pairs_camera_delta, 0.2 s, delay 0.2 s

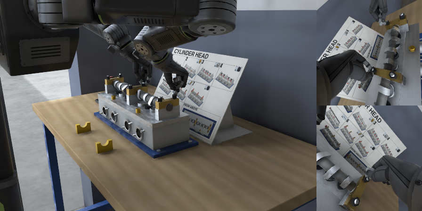R 52 -38 1017, 5 95 31, 80 -22 56, 0, tips 23 55 94, 14 43 104, 6 38 53, -8 36 47, -18 35 43. L -55 -84 1182, 3 95 31, -98 -3 18, 0, tips 10 -34 103, 14 -50 104, 5 -37 60, -8 -34 53, -18 -33 49. Base. Camera 442, -3 -95 -30

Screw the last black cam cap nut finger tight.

R: position x=-2 y=+2 z=-5 rotation rx=-0.5 ry=-0.1 rz=+0.2 thumb thumb_x=-8 thumb_y=+0 thumb_z=+0 index index_x=+5 index_y=-22 index_z=-12 middle middle_x=+0 middle_y=+0 middle_z=+0 ring ring_x=+0 ring_y=-1 ring_z=+0 little little_x=+1 little_y=-1 little_z=+0 | L: position x=+1 y=+0 z=-3 rotation rx=+0.6 ry=+22.9 rz=+7.2 thumb thumb_x=+5 thumb_y=-22 thumb_z=-10 index index_x=+4 index_y=+24 index_z=-12 middle middle_x=+0 middle_y=+0 middle_z=-5 ring ring_x=+0 ring_y=+0 ring_z=-3 little little_x=+1 little_y=+0 little_z=-3
